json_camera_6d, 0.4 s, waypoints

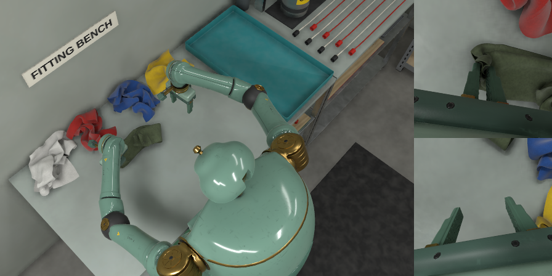R -99 -131 1724, 0 49 87, -78 -54 30, 70. L -363 95 1728, -13 32 94, 56 -76 34, 11. Base. Camera 2330, 1 -49 -87
{"right": {"position": [-0.099, -0.131, 1.724], "rotation": [-0.621, 0.682, -0.387, -0.784, -0.542, 0.303], "gripper": 0.070}, "left": {"position": [-0.363, 0.095, 1.728], "rotation": [-0.817, -0.571, 0.083, 0.563, -0.755, 0.336], "gripper": 0.011}, "base": [0.000, 0.000, 0.000]}

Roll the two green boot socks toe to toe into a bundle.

{"right": {"position": [-0.100, -0.131, 1.724], "rotation": [-0.622, 0.683, -0.383, -0.783, -0.543, 0.303], "gripper": 0.070}, "left": {"position": [-0.360, 0.094, 1.732], "rotation": [-0.815, -0.574, 0.082, 0.566, -0.756, 0.328], "gripper": 0.006}, "base": [0.000, 0.000, 0.000]}
